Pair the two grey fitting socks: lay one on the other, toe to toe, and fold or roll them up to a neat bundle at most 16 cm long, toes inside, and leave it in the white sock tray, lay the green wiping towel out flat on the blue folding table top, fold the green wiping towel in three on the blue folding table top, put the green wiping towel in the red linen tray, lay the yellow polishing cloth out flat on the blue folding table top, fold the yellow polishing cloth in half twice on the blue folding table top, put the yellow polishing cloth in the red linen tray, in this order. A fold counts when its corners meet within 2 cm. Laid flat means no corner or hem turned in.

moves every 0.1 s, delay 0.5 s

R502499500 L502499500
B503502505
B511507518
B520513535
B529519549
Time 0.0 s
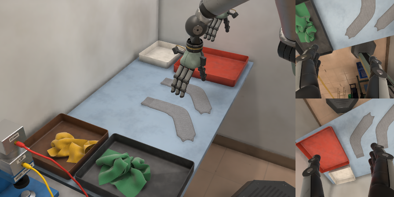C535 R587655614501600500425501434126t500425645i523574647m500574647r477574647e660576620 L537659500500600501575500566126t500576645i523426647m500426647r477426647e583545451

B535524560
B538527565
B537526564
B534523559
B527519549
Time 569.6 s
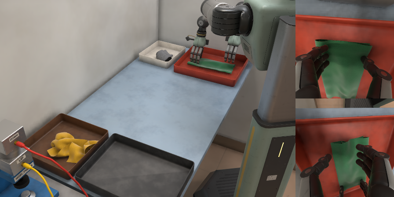C535 R628722676489597478453476415063t500457645i523536647m500538647r477536647e687617647 L577730693492599488548514587083t500552644i523450647m500451647r477451647e577629631

R504499502499500501500t500505500i500495500m500494500r500495500
R503500502t500505500i500495500m500494500r500495500
R503500501t500505500i500495500m500494500r500495500
R503500500t500505500i500495500m500494500r500495500
R503500501t500505500i500495500m500494500r500495500
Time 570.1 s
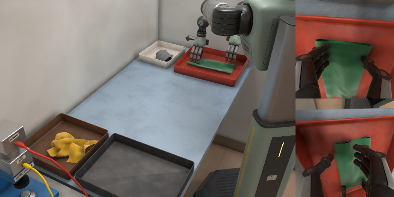C535 R630722677488597477453475416050t500464645i523529647m500531647r477529647e687617647 L577730693492599488548514587084t500552645i523450647m500451647r477451647e577629631

R502499501t500505500i500495500m500494500r500495500
R501499501t500505500i500495500m500494500r500495500
Rt500506500i500495500m500494500r500494500
Rt500505500i500495500m500494500r500494500
Rt500505500i500495500m500494500r500494500
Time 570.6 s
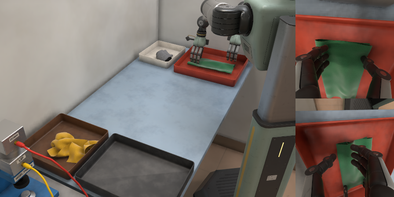C535 R631723679487596477453473416035t500470645i523522647m500523647r477522647e687618647 L577730693492599488548514587083t500552645i523450647m500451647r477451647e577629631

Rt500505500i500495500m500494500r500494500
R500499498499500500500t500505500i500495500
Rt500505500
Rt500505500i500498500
Rt500505500
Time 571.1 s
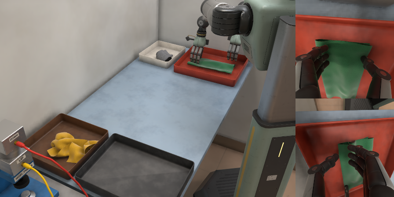C535 R632723679487596477453473416020t500477645i523515647m500514647r477514647e687618647 L577730693492599488548514587083t500552645i523450647m500451647r477451647e577629631

Rt500505500
R500500499t500502499i500499499m500499499r500499499
R500501499t500505498i500497499m500498499r500497499
R500503498500499501500t500502500i500501500m500500499r500501500
R499506498499499501500i500501500m500501500r500501500
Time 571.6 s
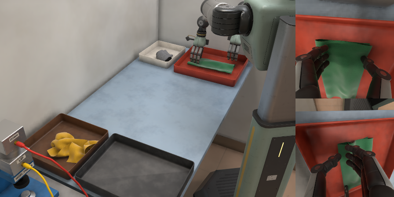C535 R632722679487596476453473416008t500483645i523510647m500509647r477510647e686618647 L577730693492599488548514587083t500552645i523450647m500451647r477451647e577629631

R499508498498500501500
R498508498
R499508497499500501500
R499508497
R500507497
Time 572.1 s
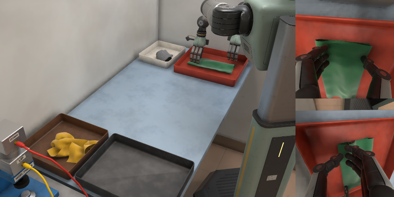C535 R631724679487596475454472416002t500488644i523508646m500508646r477508646e686619647 L577730693492599488548514587083t500552645i523450647m500451647r477451647e577629631

R499505497
R500503497
hold
hold
hold
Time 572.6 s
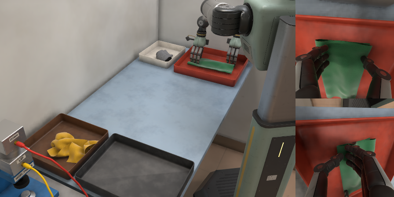C535 R630729679485595473454469416003t500488645i523509646m500509646r477509646e684623646 L577730693492599488548514587083t500552645i523450647m500451647r477451647e577629631

R500500498
R500501498
R501502498
R501502499
R500501499500500499500
hold
